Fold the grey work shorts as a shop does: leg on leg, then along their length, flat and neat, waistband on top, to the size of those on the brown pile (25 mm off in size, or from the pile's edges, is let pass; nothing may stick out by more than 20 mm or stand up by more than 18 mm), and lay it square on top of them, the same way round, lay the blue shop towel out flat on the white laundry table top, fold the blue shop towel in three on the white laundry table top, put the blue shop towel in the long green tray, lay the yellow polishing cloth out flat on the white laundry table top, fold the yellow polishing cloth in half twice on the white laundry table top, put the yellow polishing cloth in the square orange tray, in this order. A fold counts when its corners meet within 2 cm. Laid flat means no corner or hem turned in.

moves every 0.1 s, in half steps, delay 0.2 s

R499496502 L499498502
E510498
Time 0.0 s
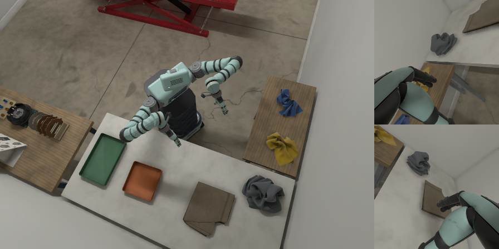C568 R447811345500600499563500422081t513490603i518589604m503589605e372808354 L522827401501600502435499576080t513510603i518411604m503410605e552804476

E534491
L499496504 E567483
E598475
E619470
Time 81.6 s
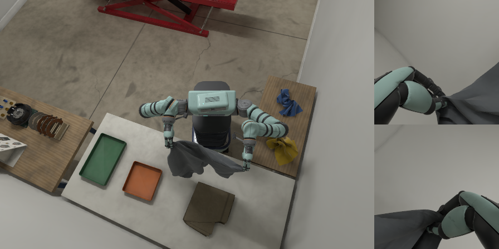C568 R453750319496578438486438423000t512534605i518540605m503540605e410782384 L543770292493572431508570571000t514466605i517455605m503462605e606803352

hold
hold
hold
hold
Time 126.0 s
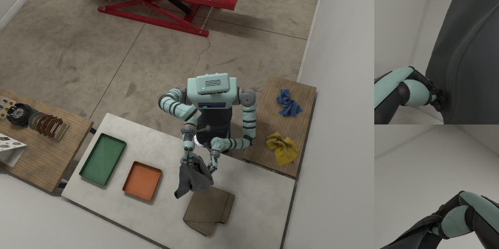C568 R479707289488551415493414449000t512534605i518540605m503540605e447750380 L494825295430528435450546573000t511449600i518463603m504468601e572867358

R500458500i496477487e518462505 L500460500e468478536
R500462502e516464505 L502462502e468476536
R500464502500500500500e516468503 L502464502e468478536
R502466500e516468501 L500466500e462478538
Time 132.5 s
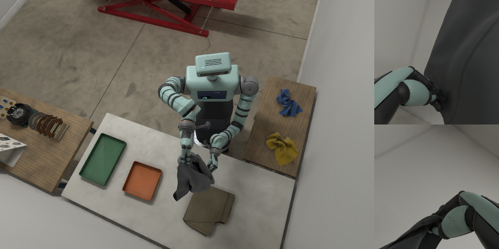C568 R479691287488552415493415448000t512534605i518540605m503540605e451731384 L494809294430529435449545574000t511449600i518463603m504468601e553857380

L532480534498500500500t502509503i501492502m499480506e545504491
L539480544496502500500t501538506i502469503m499463505
L545486545492502500500t499549504i500467501m499461504e547516515
R504494508 L544494533482504497500t499547504i500472501
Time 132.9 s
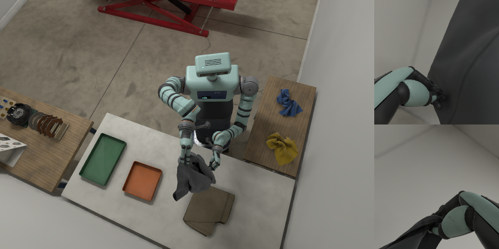C568 R478691287488552416493415448000t512534605i518540605m503540605e451731384 L499807299430528434450546573000t512450600i519458605m504465601e558858379

R503494510 L541500520474506494500t500532501i498480499
R503496510 L539504514470506494500m500491499
R501494512 L535504512470506494500
R503492516 L531504510470508494500
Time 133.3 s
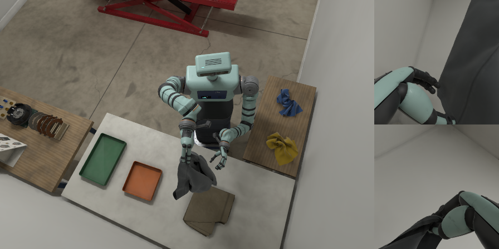C568 R479691288488552415493415448000t512534605i518540605m503540605e451731384 L508806305429520433453558567056t512496605i518426606m503428606e571861383

R503492518 L530506508470508494500
R505492518 L528508508470506494500
R505492516 L524508505470506496500
R505494516 L522508505470508496500
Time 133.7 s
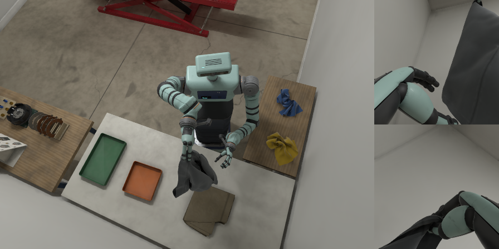C568 R480690290488552415493415448000t512534605i518540605m503540605e450730385 L515808307426508433459573554062t513498605i518424605m503424605e582864389

R503494518 L518508507470508494500
R503492518 L513506509470506494500
R503492516 L511506509470506494500
R503494514 L507506510470508494500e445506511
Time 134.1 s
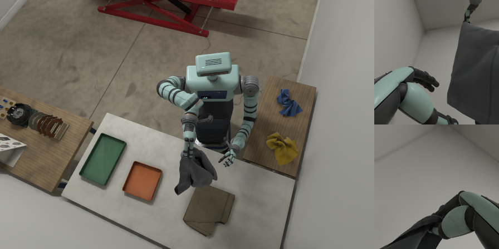C568 R481689293488552415493415448000t512534605i518540605m503540605e449729387 L520811308423497437465586538062t513498605i518424605m503424605e578868396

R503494514 L505506512470508494500
R503492514 L503506512470508494500
R505490514 L503504512470508494500
R505492514 L503504512472508496500e509492481
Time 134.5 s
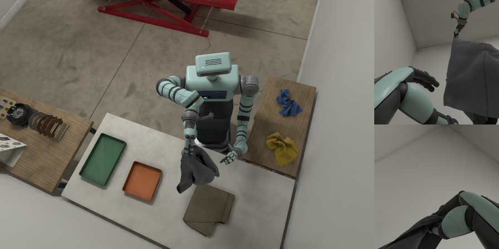C568 R482688296488552415493415448000t512534605i518540605m503540605e449728388 L522813310419487443471594519062t513498605i518424605m503424605e567870400

R505494516 L505506510470506496500e524492475
R503494514 L505504510470506494500
R503492512 L503504510472508494500e532486470
R503492512 L501504510470508494500
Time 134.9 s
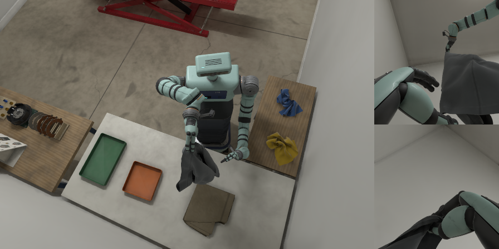C568 R483688298488552415493415448000t512534605i518540605m503540605e449727390 L523815312416477451475597499062t513498605i518424605m503424605e569868397

R503494514 L501506510470506492500e534480466
R503494514 L501504510470506492500e538478464
R503494514 L503504510470508494500e534474462
R503494514 L504506508472508494500
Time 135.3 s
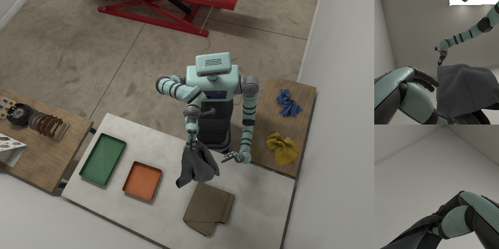C568 R484687300488552415493415448000t512534605i518540605m503540605e449726391 L523817313413471461479595478062t513498605i518424605m503424605e575865390

R503494514 L500504508472506492500
R501494514 L498504508470506492500
R501492514 L498504506472508494500
R501494512 L496502506478506495500
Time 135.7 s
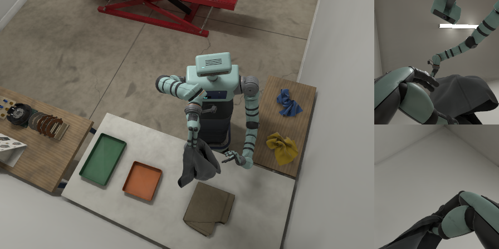C568 R485686302488552415493415448000t512534605i518540605m503540605e449726392 L524818315410467472481589458062t513498605i518424605m503424605e580860383

R499494510 L498500504484504495500
L498498502492502498500
hold
L498496504
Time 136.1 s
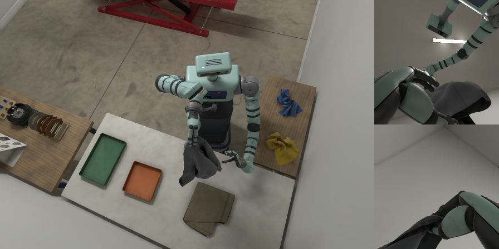C568 R486686303488552415493415448000t512534605i518540605m503540605e448725393 L524820315408466481481582446062t513498605i518424605m503424605e581855376

hold
hold
hold
hold
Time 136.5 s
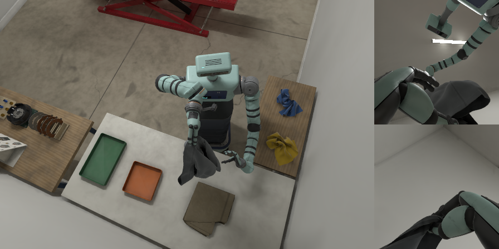C568 R486686303488552415493415448000t512534605i518540605m503540605e448725393 L524819315408467481481582446062t513498605i518424605m503424605e581855376

hold
hold
hold
hold
